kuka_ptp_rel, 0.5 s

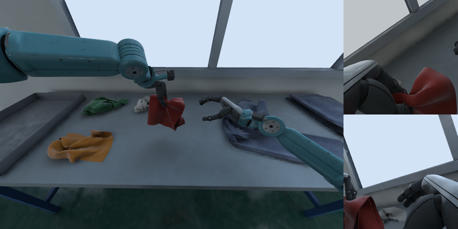R joints 48 54 -39 108 97 -19 30, 577 -135 173, 10 93 -34, 95 1 30, 68, tips 15 6 125, 21 88 126, 4 89 126. L joints 129 24 -108 97 80 -58 79, 590 30 202, -2 -20 -98, -100 9 0, 1, tips 14 -34 124, 22 -48 125, 5 -52 125. Torso joints 204. Base. Head 0 40. Camera 198 0 466, 77 0 -64, 0 -100 0

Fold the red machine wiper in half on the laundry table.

R: PTP_REL {A1 2.39, A2 -7.98, A3 -2.84, A4 -0.32, A5 -9.71, A6 5.60, A7 0.40}
R: GRIP(93.5)
R: SET_thumb({thumb_x -0.1, thumb_y -10.7, thumb_z 0.1})
R: SET_index({index_x 0.0, index_y 10.9, index_z 0.1})
R: SET_middle({middle_x 0.0, middle_y 10.6, middle_z 0.0})
L: GRIP(0.0)
